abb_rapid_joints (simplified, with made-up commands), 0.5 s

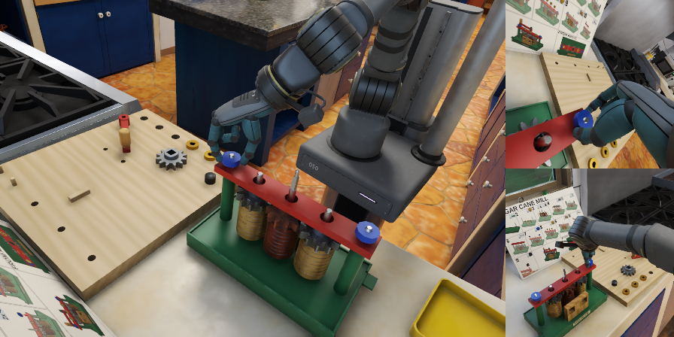R joints -23 13 -17 93 -33 59 74, 527 -19 160, 0 0 -100, 59 -81 0, 14, tips 12 20 104, 13 56 105, 6 37 53. Torso joints 532. Base. Camera 846 267 471, -63 -48 -61, -67 74 11
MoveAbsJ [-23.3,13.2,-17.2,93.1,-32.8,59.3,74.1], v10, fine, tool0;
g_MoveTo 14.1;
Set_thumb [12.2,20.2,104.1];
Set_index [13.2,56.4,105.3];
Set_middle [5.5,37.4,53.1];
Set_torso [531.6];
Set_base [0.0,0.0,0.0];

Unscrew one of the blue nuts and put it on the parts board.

MoveAbsJ [-17.1,6.2,-15.0,101.3,-24.1,42.5,43.2], v80, fine, tool0;
g_MoveTo 0.2;
Set_thumb [13.5,33.4,100.7];
Set_index [14.8,43.1,101.1];
Set_middle [5.5,37.0,53.3];
Set_base [0.2,0.0,0.0];
